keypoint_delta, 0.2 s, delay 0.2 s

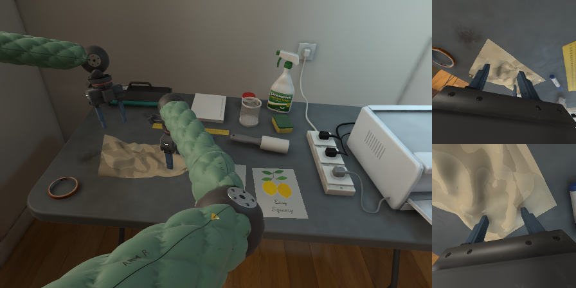R -108 672 742, 0 100 0, 28 0 96, 70. L -321 573 811, 21 94 -27, 80 0 60, 60. Camera 685, 4 63 78, 100 -6 0

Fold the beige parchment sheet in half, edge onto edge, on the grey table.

R500502500502501504499501496 L502499458502505537505502492
